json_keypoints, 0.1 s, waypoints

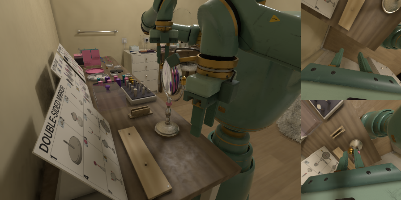R 384 -161 308, 0 0 -100, -93 37 0, 19. L 492 224 254, 0 -1 -100, -95 -30 0, 45. Camera 721 429 459, -39 -80 -45, -90 43 2
{"right": {"points": [384.2, -160.9, 427.7, 402.1, -168.4, 307.7, 365.8, -153.7, 307.7]}, "left": {"points": [492.2, 224.6, 373.8, 461.0, 214.3, 254.0, 522.6, 233.6, 253.7]}}

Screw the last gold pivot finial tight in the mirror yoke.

{"right": {"points": [383.9, -160.8, 429.8, 403.3, -160.6, 309.8, 364.2, -161.6, 309.9]}, "left": {"points": [492.1, 224.7, 373.6, 461.2, 214.5, 253.6, 522.8, 233.8, 253.5]}}
